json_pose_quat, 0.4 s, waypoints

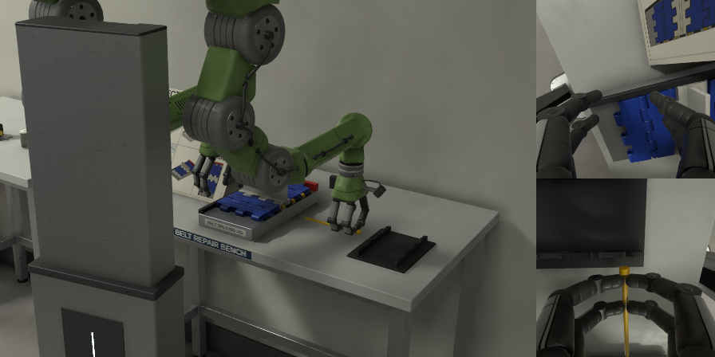R 419 -323 51, 0 -1 -100, -98 20 0, 1, tips 18 -9 130, 18 8 130, -18 8 130, -18 -9 131. L 473 53 91, 0 0 -100, 88 -47 0, 60, tips 18 38 146, 18 -38 147, -18 -44 147, -18 60 147. Base. Camera -1158 -752 795, 87 35 -35, 38 -92 1
{"right": {"position": [0.419, -0.323, 0.051], "rotation": [0.004, 0.633, -0.774, 0.002], "gripper": 0.001, "thumb": [0.018, -0.009, 0.130], "index": [0.018, 0.008, 0.130], "middle": [-0.018, 0.008, 0.130], "ring": [-0.018, -0.009, 0.131]}, "left": {"position": [0.473, 0.053, 0.091], "rotation": [0.000, 0.857, 0.515, 0.002], "gripper": 0.060, "thumb": [0.018, 0.038, 0.146], "index": [0.018, -0.038, 0.147], "middle": [-0.018, -0.044, 0.147], "ring": [-0.018, 0.060, 0.147]}, "base": [0.000, 0.000, 0.000]}

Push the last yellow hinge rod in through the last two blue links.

{"right": {"position": [0.440, -0.235, 0.038], "rotation": [0.000, 0.633, -0.774, 0.000], "thumb": [0.018, -0.004, 0.127], "index": [0.018, -0.001, 0.125], "middle": [-0.018, -0.001, 0.124], "ring": [-0.018, 0.001, 0.125]}, "left": {"gripper": 0.059, "thumb": [0.018, 0.038, 0.147], "ring": [-0.018, 0.061, 0.147]}}
